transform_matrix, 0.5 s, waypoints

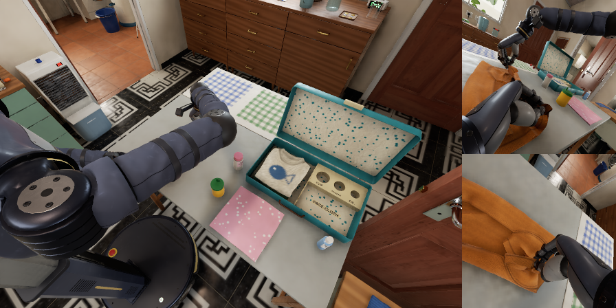R 577 -23 56, -1 -38 -92, 20 90 -38, 0, tips 16 48 120, 22 58 126, 4 55 124, -12 51 122, -28 52 109. L 321 -38 48, -3 -94 -34, -97 12 -23, 0, tips 18 -48 121, 21 -60 127, 4 -52 124, -12 -50 122, -28 -52 110. Base. Camera 125 -494 765, 47 33 -82, 57 -82 -1
right matrix: -0.979 0.202 -0.007 0.577 0.190 0.904 -0.384 -0.023 -0.071 -0.377 -0.923 0.056; gripper: 0.000; thumb: 0.016 0.048 0.120; index: 0.022 0.058 0.126; middle: 0.004 0.055 0.124; ring: -0.012 0.051 0.122; little: -0.028 0.052 0.109
left matrix: -0.258 -0.965 -0.033 0.321 -0.320 0.118 -0.940 -0.038 0.912 -0.232 -0.339 0.048; gripper: 0.000; thumb: 0.018 -0.048 0.121; index: 0.021 -0.060 0.127; middle: 0.004 -0.052 0.124; ring: -0.012 -0.050 0.122; little: -0.028 -0.052 0.110
base: 0.000 0.000 0.000

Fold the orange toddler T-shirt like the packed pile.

right matrix: -0.979 0.206 -0.006 0.576 0.195 0.918 -0.344 -0.017 -0.065 -0.338 -0.939 0.040; thumb: 0.020 0.074 0.104; index: 0.019 0.034 0.115; middle: 0.005 0.046 0.120; little: -0.028 0.053 0.109
left matrix: -0.272 -0.961 -0.038 0.320 -0.321 0.128 -0.939 -0.026 0.907 -0.243 -0.343 0.047; thumb: 0.021 -0.075 0.104; index: 0.020 -0.033 0.115; middle: 0.005 -0.045 0.120
